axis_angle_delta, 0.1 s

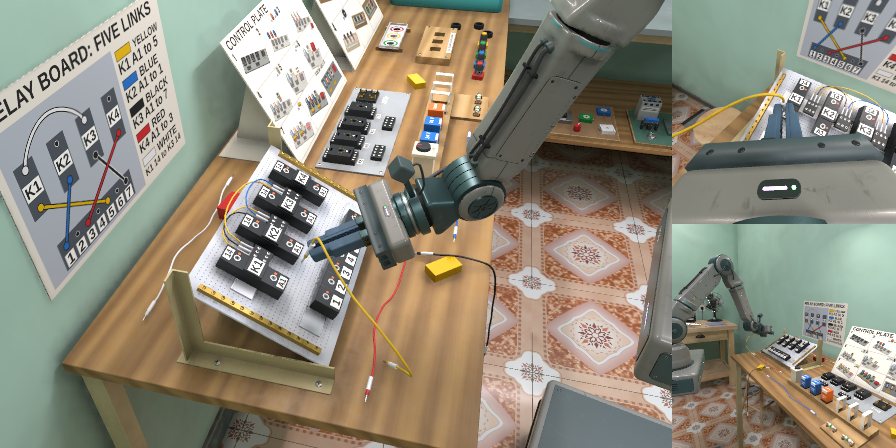R 601 318 170, 75 56 -35, 65 -72 24, 5. Base. Camera 298 831 708, 36 -68 -64, -88 -47 -1

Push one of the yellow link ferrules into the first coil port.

position: 3.1 0.7 -2.1; rotation: 0.43 -0.28 -0.86 1.4; gripper: 0.0
base: 0.0 0.0 0.0
